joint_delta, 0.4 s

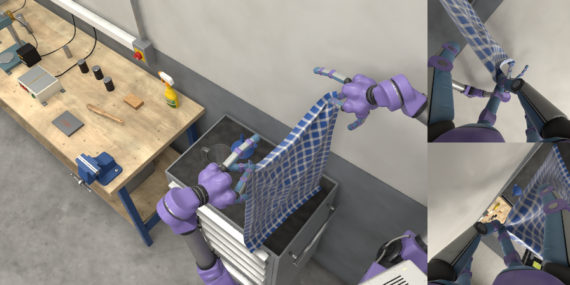R joints 32 140 100 -81 87 81, 448 -535 610, 66 -23 -71, 23 97 -10, 0, tips 0 -8 181, 115 0 177, -1 9 183, -115 0 177. L joints 84 -17 71 -152 136 20, 527 -142 614, -24 -92 -31, 97 -21 -13, 0, tips 0 10 181, 115 0 177, -8 -2 180, -116 0 177. Camera 166 390 1640, 40 -43 -81, -80 -60 -7

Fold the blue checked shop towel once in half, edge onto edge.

R549517478533475489500t500517490i501500499m500473485r500500500 L581507477521491499501t500481489i500500500m508520488r500500500
